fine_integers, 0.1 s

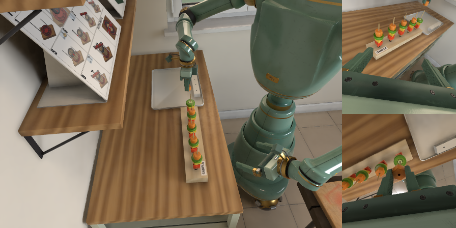R 393 -267 975, 1 0 -100, -77 -64 -1, 26. L 487 162 972, 5 -89 -45, -100 -5 0, 110. Camera 986 400 1719, -41 -56 -72, -77 64 -6
39333,-26683,97537,-28412,13340,-95,2634,48650,16193,97201,15946,-15129,9787,11000

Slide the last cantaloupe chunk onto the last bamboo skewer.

39216,-26553,97445,-28406,13346,-93,2469,48636,16181,97209,15949,-15125,9790,11000
